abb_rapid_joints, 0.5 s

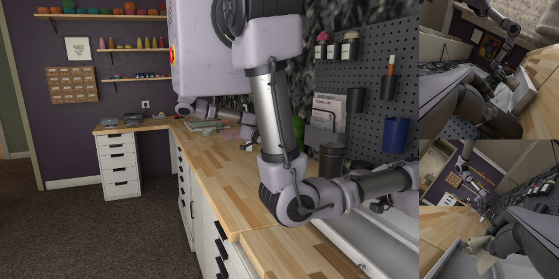R joints 5 -1 92 77 -96 -80, 389 -27 124, -8 64 -77, 0 77 64, 0, tips 15 41 123, 21 55 125, 5 55 125, -12 42 59, -28 39 53. L joints -20 48 100 136 -61 -124, 343 262 155, 47 -61 -64, 5 75 -66, 19, tips 15 -30 124, 22 -63 126, 5 -64 125, -11 -40 66, -27 -38 59. Torso joints 592. Base. Camera -131 -627 495, 19 95 -26, 98 -20 -4
T_ROB_R: MoveAbsJ [5.3,-0.9,92.4,76.6,-95.5,-80.0], vmax, fine, tool0;
T_ROB_R: g_MoveTo 0.0;
T_ROB_R: Set_thumb [15.0,41.0,123.4];
T_ROB_R: Set_index [21.1,55.1,125.1];
T_ROB_R: Set_middle [5.0,54.7,124.6];
T_ROB_R: Set_ring [-11.6,41.9,58.8];
T_ROB_R: Set_little [-27.5,39.4,53.0];
T_ROB_L: MoveAbsJ [-20.3,48.2,100.4,135.8,-61.1,-124.2], vmax, fine, tool0;
T_ROB_L: g_MoveTo 18.5;
T_ROB_L: Set_thumb [14.9,-29.9,124.0];
T_ROB_L: Set_index [21.9,-63.3,125.5];
T_ROB_L: Set_middle [5.0,-63.6,125.2];
T_ROB_L: Set_ring [-11.3,-39.9,65.7];
T_ROB_L: Set_little [-27.0,-37.6,59.5];
Set_torso [592.0];
Set_base [0.0,0.0,0.0];

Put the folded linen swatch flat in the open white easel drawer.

T_ROB_R: MoveAbsJ [7.3,5.9,80.5,86.7,-93.9,-89.7], vmax, fine, tool0;
T_ROB_R: Set_thumb [15.8,43.0,122.1];
T_ROB_R: Set_index [21.2,52.5,124.2];
T_ROB_R: Set_middle [5.0,54.6,124.2];
T_ROB_R: Set_ring [-11.6,41.9,58.9];
T_ROB_R: Set_little [-27.4,39.7,52.3];
T_ROB_L: g_MoveTo 18.8;
T_ROB_L: Set_thumb [15.0,-30.6,124.4];
T_ROB_L: Set_middle [5.0,-63.9,125.0];
T_ROB_L: Set_ring [-11.6,-40.3,65.4];
T_ROB_L: Set_little [-27.4,-37.6,59.1];
